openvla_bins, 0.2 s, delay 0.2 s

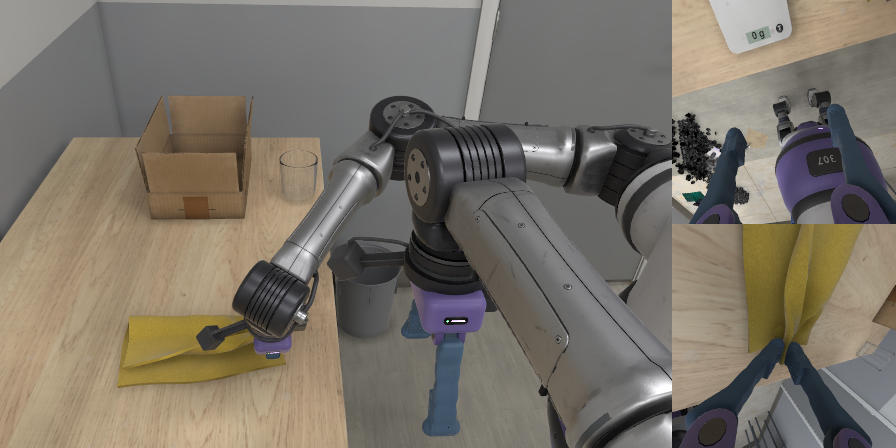R -96 162 869, -11 37 92, -10 -93 36, 3. L 86 136 545, -3 83 56, -6 -56 83, 100. Camera 1543, 3 -83 -56

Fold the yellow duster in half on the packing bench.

123 114 124 119 128 128 0 128 128 128 128 128 128 255
